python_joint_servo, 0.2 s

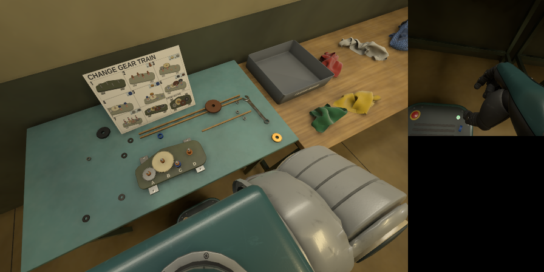R joints -27 34 -62 71 -93 -43 171, 73 -134 652, 12 40 -91, 96 -29 0, 29, tips 15 16 124, 15 77 126, 7 43 74, -10 40 66, -21 39 60. Torso joints 869. Base. Camera 105 -31 1570, 40 -19 -89, -43 -90 0
arm.servo_j([-0.475, 0.598, -1.086, 1.248, -1.626, -0.750, 2.985])
arm.gripper.move(0.029)
arm.move_thumb(0.015, 0.016, 0.124)
arm.move_index(0.015, 0.077, 0.126)
arm.move_middle(0.007, 0.043, 0.074)
arm.move_ring(-0.010, 0.040, 0.066)
arm.move_little(-0.021, 0.039, 0.060)
torso.move(0.869)
base.move(0.000, 0.000, 0.000)

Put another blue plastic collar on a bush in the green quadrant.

arm.servo_j([-0.478, 0.599, -1.083, 1.252, -1.624, -0.748, 2.981])
arm.move_ring(-0.010, 0.040, 0.067)
arm.move_little(-0.021, 0.039, 0.059)
torso.move(0.845)
